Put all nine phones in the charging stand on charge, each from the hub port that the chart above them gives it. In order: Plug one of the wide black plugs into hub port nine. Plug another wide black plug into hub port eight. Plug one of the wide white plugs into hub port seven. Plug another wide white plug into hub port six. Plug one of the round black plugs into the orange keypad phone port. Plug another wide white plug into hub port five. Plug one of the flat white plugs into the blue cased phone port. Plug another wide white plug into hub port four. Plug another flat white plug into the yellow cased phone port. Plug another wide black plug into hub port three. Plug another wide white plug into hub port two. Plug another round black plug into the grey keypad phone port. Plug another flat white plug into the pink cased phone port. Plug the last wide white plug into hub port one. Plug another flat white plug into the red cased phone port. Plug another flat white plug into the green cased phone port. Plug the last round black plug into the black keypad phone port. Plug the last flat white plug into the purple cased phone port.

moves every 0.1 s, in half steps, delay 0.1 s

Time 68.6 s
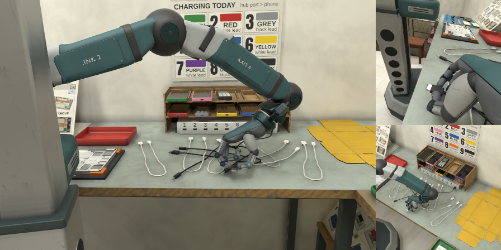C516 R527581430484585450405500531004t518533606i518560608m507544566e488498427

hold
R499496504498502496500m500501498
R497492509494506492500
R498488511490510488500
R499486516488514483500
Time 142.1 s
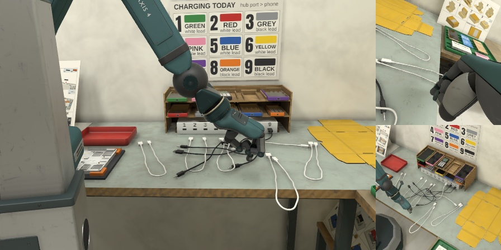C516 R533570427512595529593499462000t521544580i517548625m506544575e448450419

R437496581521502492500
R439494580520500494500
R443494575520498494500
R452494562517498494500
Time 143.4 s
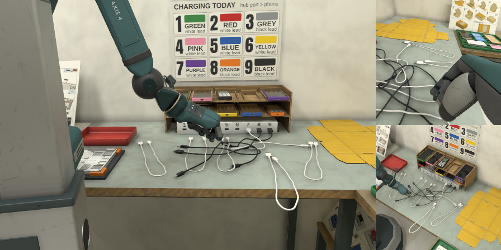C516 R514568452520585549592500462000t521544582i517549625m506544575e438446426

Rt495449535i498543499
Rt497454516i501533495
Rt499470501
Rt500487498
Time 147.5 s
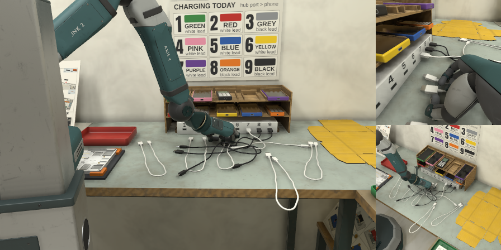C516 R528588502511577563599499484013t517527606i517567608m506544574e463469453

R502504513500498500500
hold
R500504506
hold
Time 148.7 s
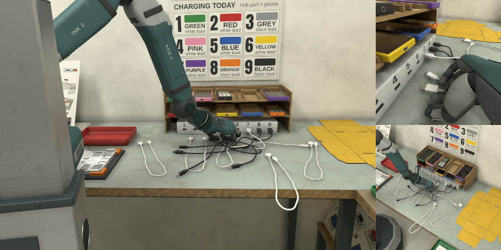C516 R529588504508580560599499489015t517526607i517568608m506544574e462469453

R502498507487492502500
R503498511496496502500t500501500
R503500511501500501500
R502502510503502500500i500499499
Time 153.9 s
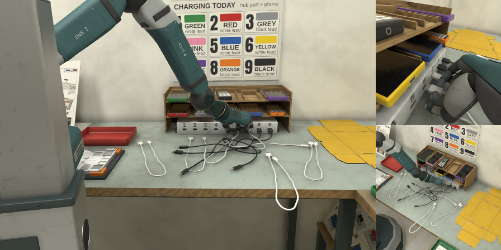C516 R543584513509582556600493494004t519533607i518559609m506545563e465473455

R502500510
R500500508
hold
hold
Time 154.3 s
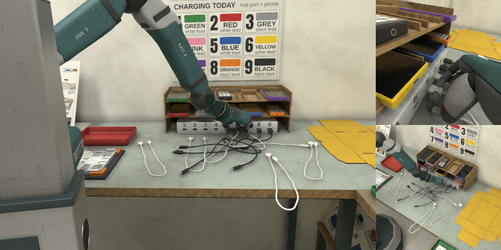C516 R543584514508582556600493495004t518533607i518559609m506545563e465474455

R500502508500498500500
R500502511
R502502513
R502502513
R502500516500498500500
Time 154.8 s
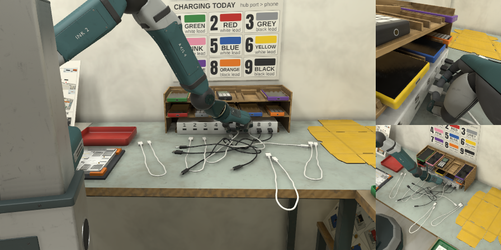C516 R543584515508582556600493496004t518533607i518559609m506545563e465474456

hold
R500502511
hold
R502502507
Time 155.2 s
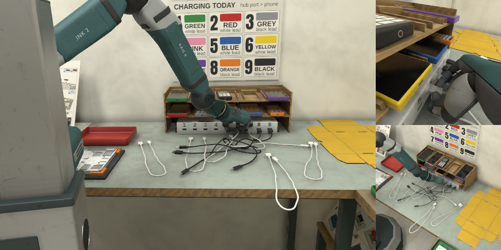C516 R543584516508582556600493496004t517533607i518559609m506545563e465474456

R500502503
hold
hold
R500500500500500500500
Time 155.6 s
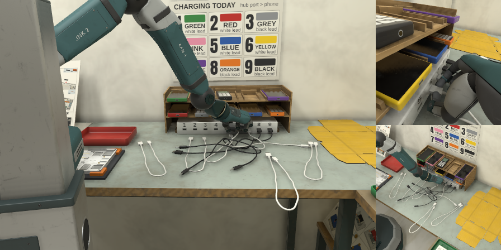C516 R543584516508582556600493496004t518533607i518559609m506545563e465474456

hold
hold
hold
Rt502519489i504482489
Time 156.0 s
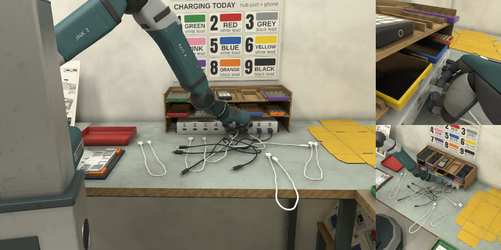C516 R543584516508582556600492496004t518533607i518559609m506545563e465474456

Rt501508496i502492496
Rt500499500i500501500
Rt500497501i500503500
Rt500495501i499505500
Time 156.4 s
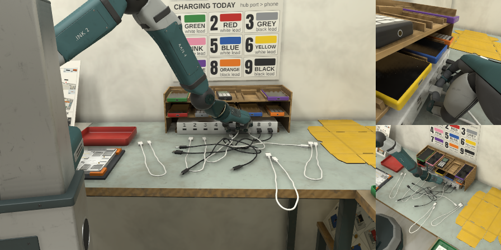C516 R543584516508582556600493496005t518532607i519559609m506545563e465474456

Rt499495499i499507499m500499504
Ri499506499m500499506
Rt499500499m500501507
Rt500502500m500500506
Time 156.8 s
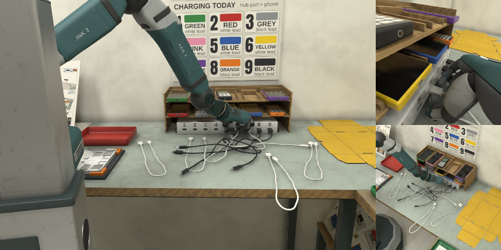C516 R543584516508582556600493496013t517527607i518566608m506544567e465474456

R500492500t500502500m500500506
R500484497m500499504
R498474493500502503500i500499500
R497470489500504506500i500498500m500500501
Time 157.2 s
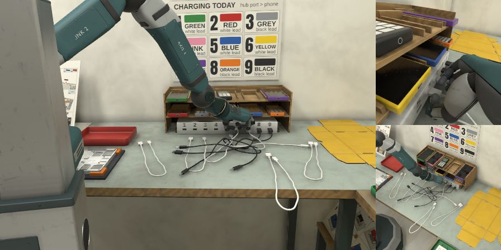C516 R543582515508582556600493496012t517528607i517567608m506544573e465473455

R491474472499504507500
R482480452495504506500
R471484432492504506500
R466488416490506507500
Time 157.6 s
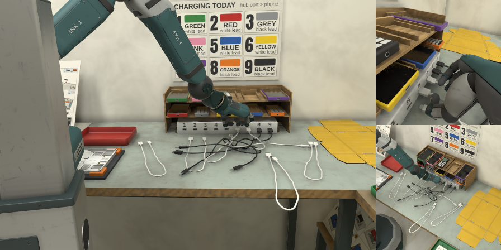C516 R540577509507583555600497493011t517529607i517566608m506543574e461467451

R463492408489506506500
R462498406489504503500
R462500406487504502500
R462502406487504502500
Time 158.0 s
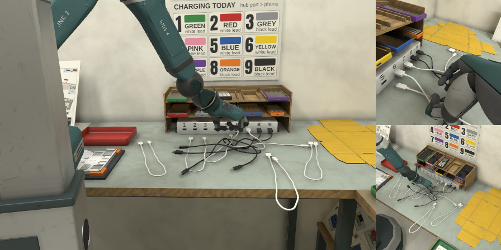C516 R531575487506588547599499488011t517529607i517566608m506544574e455459443

R465508409490506502500
R469512416490506502500
R475512433490504502500
R481510450493502502500
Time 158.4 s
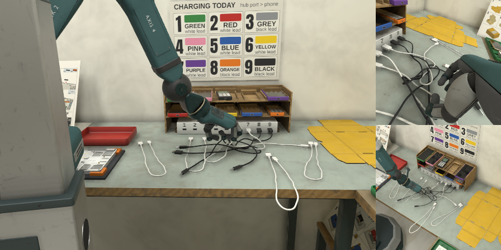C516 R524577471507591541599499485011t517529607i517566608m506544574e451454435

R491506469496502502500
R498502487
hold
hold
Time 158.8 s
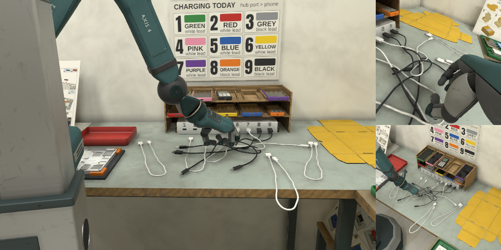C516 R522578464507592538599500484011t517529607i517566608m506544574e450453433

R516520507507506498500t500503500i500496500
R529542513513510498500t500504500
R526550516510508498500i500496500
R514544511506504500500t501503498i501496498m500500499
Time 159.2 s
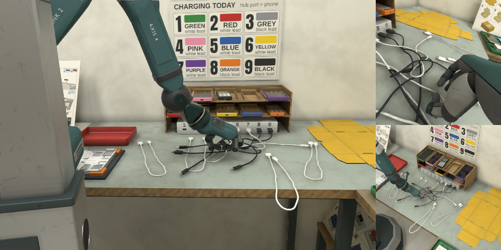C516 R526584466509590543598500479007t517531607i518563608m506544574e456457435

R507526504t500501500i500499500m500500501
R503510500t501501498i501496498m500500499
Rt500500501i500500501m500500501
Rt500501500i500498500m500500499
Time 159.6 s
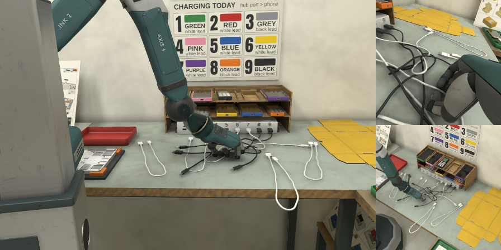C516 R527588467510589544597500478003t518533605i518559607m506543574e461461437

Rt499503501i500496501m500500501
Rt499504501
Ri500496500
Rt500503500i501495500
R500500500
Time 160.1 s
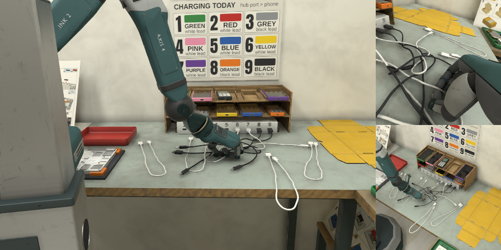C516 R527588467510589544597500478000t518537606i519556608m506543574e461461437

R500494494501502499500t500502500i501495500
R498488490t500504500i501495499
R497490492
Rt500504497i500496497
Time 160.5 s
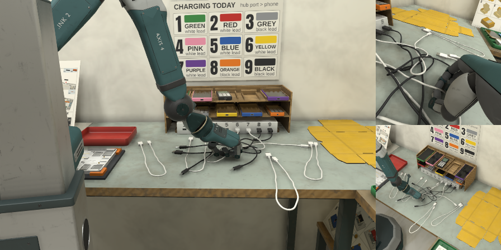C516 R527587466511589544597500477000t518538607i520552609m506543574e460460436

R500500500500500500500t501512492i502488492m500500497
Rt502519487i503482486
Rt503521486i505481485m500500497
Rt502520487i504482486m500500497
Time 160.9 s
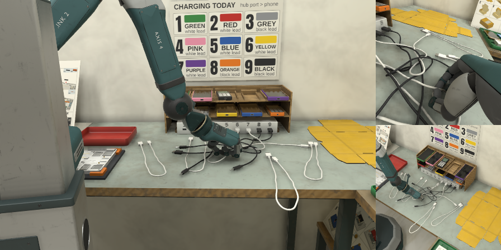C516 R527587465511589544597500477000t519539606i519551607m506543572e460460436

Ri504483488m500500497
Rm500500497
Rt502519487i504483487m500500497
Rm500500497
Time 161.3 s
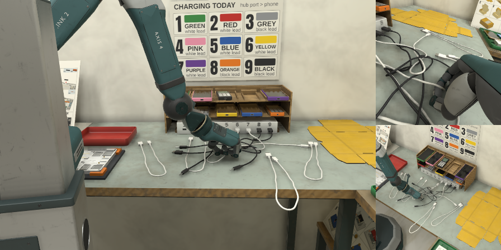C516 R527587465511589544597500477000t518541606i520549607m506543569e460460436

Rm500500497
Rt503518487i504484487
Rt501512492i502491492m500500502
Rt500501498i500502499m500500504
Rt500495500i499509501m500500504
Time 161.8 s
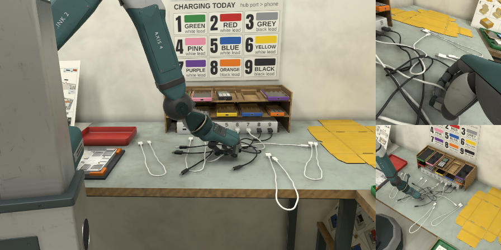C516 R527587465511589544597500477000t518541606i520550606m507543566e460460436

Rt500495501
Rm500500502
Rm500500502
Rm500500502
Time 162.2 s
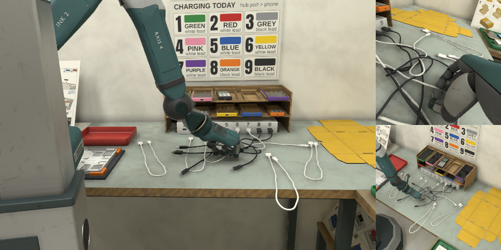C516 R527587465511589544597500477000t518536606i519558608m507543570e460460436

Rm500500502
Rm500500502
Rm500500502
Rm500500502
hold
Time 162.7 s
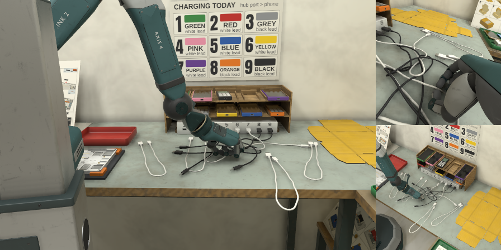C516 R527587465511589544597500477000t518536606i519558608m507543573e460460436

hold
Rt500504500i500495500
hold
Ri500495500
Rt500503500i501495500
Rt500504499i501495499
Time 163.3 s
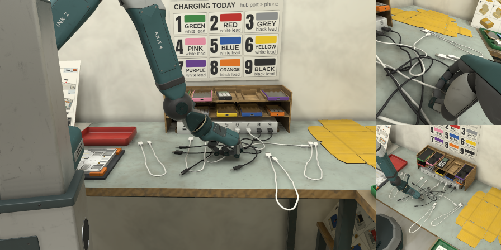C516 R527587465511589544597500477000t518539607i519554608m507543574e460460436

Ri501495498
Rt500502498i500498498
Rt501510494i502490494m500500498
Rt502517489i504484489m500500497
Rt503520486i505481486m500500497
